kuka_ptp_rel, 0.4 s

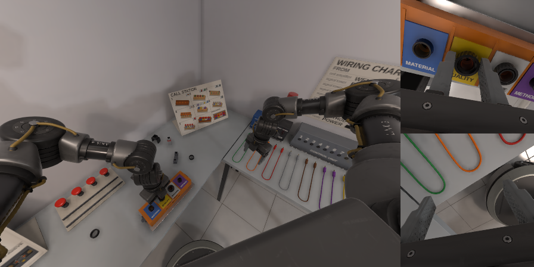R joints 96 56 -119 108 -66 -4 35, 452 -410 871, 0 0 -100, -97 -25 1, 89. L joints 87 8 -116 112 -66 -13 51, 398 78 829, 0 0 -100, 63 -77 0, 31. Torso joints 761. Base. Camera 128 -24 1459, 67 -20 -71, -29 -96 0

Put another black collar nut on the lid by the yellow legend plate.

R: PTP_REL {A1 -0.27, A2 -0.08, A3 -0.06, A4 -0.11, A5 0.24, A6 -0.18, A7 -0.04}
L: PTP_REL {A1 2.45, A2 -1.27, A3 -4.29, A4 0.05, A5 4.83, A6 1.43, A7 -47.18}
L: GRIP(0.0)
SET_torso({t1 2.2})
